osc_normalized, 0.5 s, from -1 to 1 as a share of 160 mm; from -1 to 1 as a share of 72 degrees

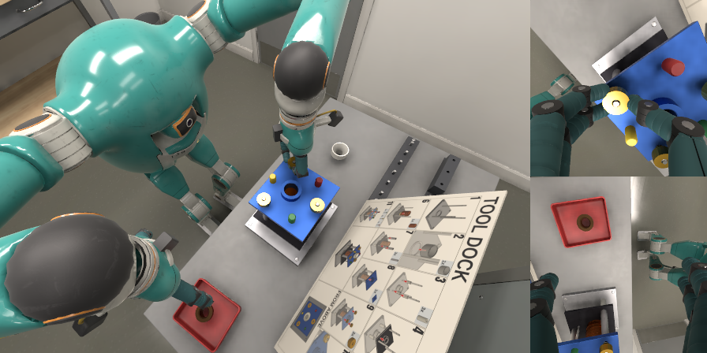R 458 -251 226, -16 1 -99, -99 1 16, 126, tips 0 -75 146, 12 74 146, -12 74 147. L 490 54 178, 1 1 -100, 78 -63 0, 16, tips 0 16 145, 12 -17 146, -12 -16 146. Base. Camera 626 -184 634, -32 34 -88, 79 61 -6

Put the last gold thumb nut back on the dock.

[0.000, 0.000, 0.000, 0.000, 0.000, 0.000, -1.00, 0.000, 0.000, 0.000, 0.000, 0.000, 0.000, 0.000, 0.000, 0.000, -0.012, -0.009, -0.004, 0.002, 0.002, -0.696, 0.99, 0.000, 0.000, 0.000, 0.000, 0.000, 0.000, 0.000, 0.000, 0.000, 0.000, 0.000, 0.000]
